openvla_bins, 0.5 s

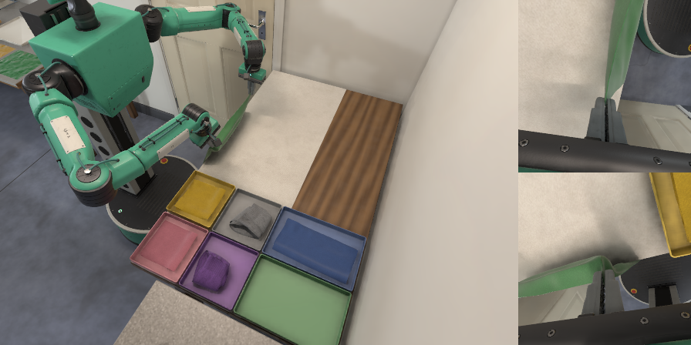R -186 -115 1203, 11 33 94, -61 77 -20, 3. L -35 -368 1384, -6 59 81, -90 -38 21, 2. Base. Camera 1013, 0 -61 -79

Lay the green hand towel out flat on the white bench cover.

173 162 141 131 118 171 0 175 165 143 138 110 142 0 128 128 128
